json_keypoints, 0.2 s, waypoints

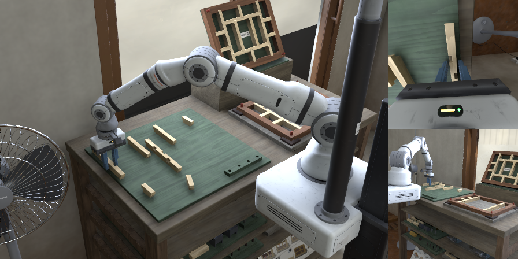R 672 421 28, 0 0 -100, 1 100 0, 26. Camera -490 996 996, 65 -53 -54, -63 -78 1
{"arm": {"points": [672.1, 420.9, 148.4, 672.3, 397.5, 28.4, 672.5, 443.7, 28.3]}}

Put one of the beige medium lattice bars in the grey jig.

{"arm": {"points": [674.0, 422.6, 151.0, 673.7, 411.9, 31.0, 673.8, 432.1, 30.9]}}
